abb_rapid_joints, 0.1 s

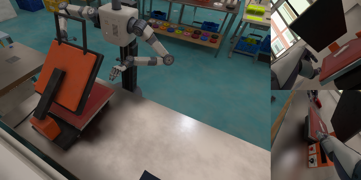R joints 56 90 -79 128 92 -24 -44, 422 -274 923, 33 4 -94, 38 91 17, 28, tips 55 104 75, 26 141 100, 5 154 102, -17 145 97, -40 123 85. L joints -20 45 -32 140 -62 -49 83, 421 186 937, 79 -4 -61, -61 4 -79, 10, tips 16 -29 124, 15 -65 125, 7 -44 74, -10 -40 66, -22 -39 59. Torso joints 703. Base. Camera 1059 756 1712, -59 -34 -73, -51 86 2
T_ROB_R: MoveAbsJ [55.7,90.1,-78.5,128.4,91.9,-24.1,-43.5], vmax, fine, tool0;
T_ROB_R: g_MoveTo 28.4;
T_ROB_R: Set_thumb [55.5,103.9,74.6];
T_ROB_R: Set_index [26.2,141.0,100.1];
T_ROB_R: Set_middle [4.7,153.6,101.7];
T_ROB_R: Set_ring [-17.4,145.1,97.1];
T_ROB_R: Set_little [-40.0,122.8,85.1];
T_ROB_L: MoveAbsJ [-20.3,45.4,-32.0,139.7,-62.0,-49.1,82.6], vmax, fine, tool0;
T_ROB_L: g_MoveTo 10.2;
T_ROB_L: Set_thumb [15.6,-28.9,124.2];
T_ROB_L: Set_index [15.3,-64.5,125.4];
T_ROB_L: Set_middle [6.6,-43.6,74.2];
T_ROB_L: Set_ring [-9.8,-40.2,66.0];
T_ROB_L: Set_little [-21.6,-38.7,59.3];
Set_torso [702.7];
Set_base [0.0,0.0,0.0];

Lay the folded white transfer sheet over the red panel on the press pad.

Stop;
